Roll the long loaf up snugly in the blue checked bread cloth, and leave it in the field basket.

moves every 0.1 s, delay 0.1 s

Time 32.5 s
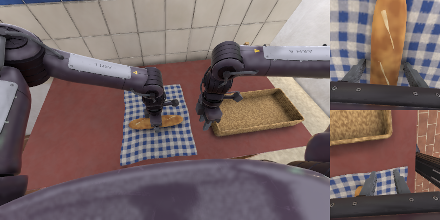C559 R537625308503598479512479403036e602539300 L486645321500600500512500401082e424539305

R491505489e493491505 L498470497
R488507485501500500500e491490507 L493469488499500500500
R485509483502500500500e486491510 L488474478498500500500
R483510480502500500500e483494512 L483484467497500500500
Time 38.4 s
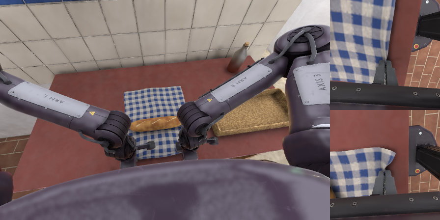C559 R518647285500600500513500401003e575545318 L464647278500600500513500401002e402543296

R498480511495500499500 L499478512495500499500
R498472516493500499500e511477492 L498469517493499499500
R497467519492499499500 L496465520492499499500
R497466521492499499500 L496465522491500499500
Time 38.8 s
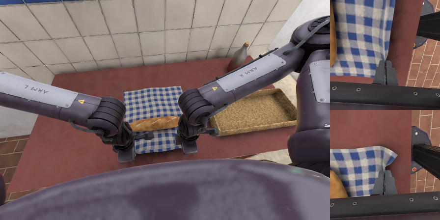C559 R517639290501600493513493401003e579538315 L463638283501600493514493401002e397535292

R497468524493500499500 L496468526493500500500e496480492
R497472527496500499500 L496471530496500500500e501482495
R496478532e494478497 L496477534500500500500e503486497
R495484536502500500500e490478498 L495484538502500501500e505490500
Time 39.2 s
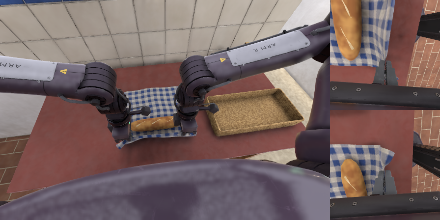C559 R515625301502599483514483402002e583530312 L461624295503599483513483402002e394526287

R494491539505500500500e490487500 L494493541505500501500e508494504
R494500540508500501500e491497503 L493501543508500501500
R495510539509500501500e491503505 L494512541510500501500
R496519535510500501500 L495521536510500501500
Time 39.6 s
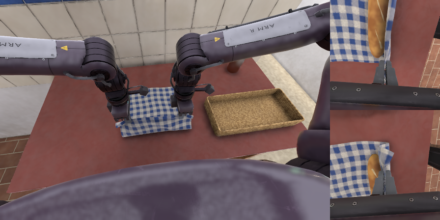C559 R513621319501599490514490402002e579524312 L458620314502599490514490401002e397523288

R497526526508500501500e493518508 L496528526507500501500
R498528516 L498530516
R499523507 L499525507
R500516500 L500517501
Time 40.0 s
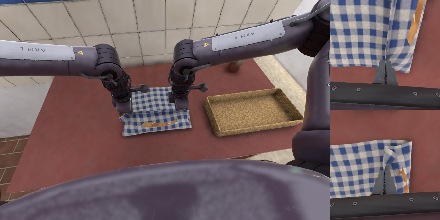C559 R511632331500600499514499401002e576529315 L457632326501600499514499401002e400529292

L500509498501500501500
R501501498 L500502497
hold
hold
